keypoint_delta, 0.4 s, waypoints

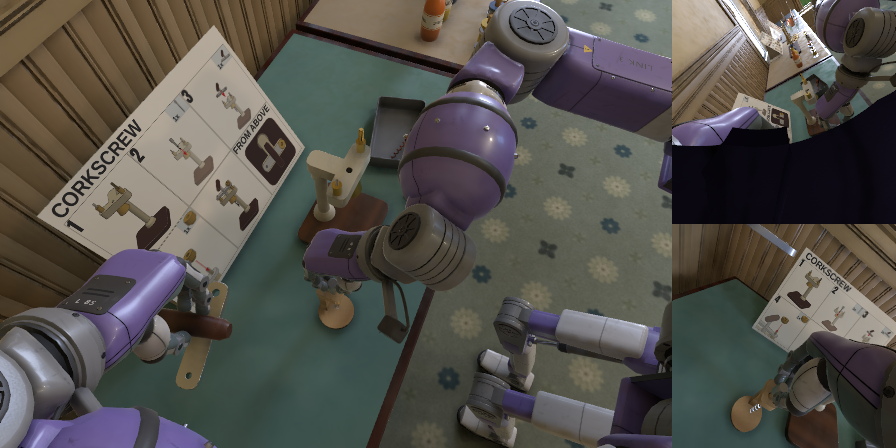R -21 553 194, 0 100 0, -90 -1 43, 8, tips 15 36 124, 24 59 125, 6 59 125, -10 41 57. L -159 380 97, 0 100 0, -14 0 -99, 16, tips 15 -31 124, 25 -61 125, 5 -62 125, -10 -43 56. Camera 702, -3 88 47, 100 3 0

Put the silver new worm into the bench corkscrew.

R500490499493499503509499496t501514495i498493497m500493496r500500500 L500499500502501514498501486t504469486i496517493m500515493r500500500
